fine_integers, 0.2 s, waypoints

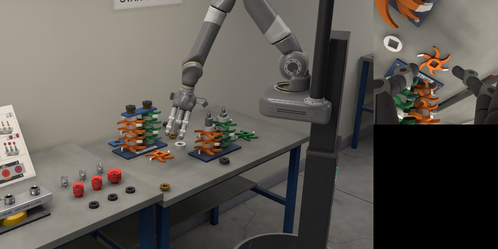R 518 139 149, 20 8 -98, -23 97 3, 61, tips 0 -44 175, 30 123 159, 0 41 178, -30 125 156. Base. Camera -224 1955 903, 34 -87 -35, -93 -36 1
51824,13875,14865,-3295,29151,865,6136,0,-4351,17548,3034,12280,15876,0,4116,17785,-3034,12531,15633,0,0,0

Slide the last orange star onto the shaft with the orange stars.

55698,15662,12066,-1503,28722,614,6239,0,-4388,17551,3034,12460,15706,0,4148,17790,-3034,12495,15712,4,0,2
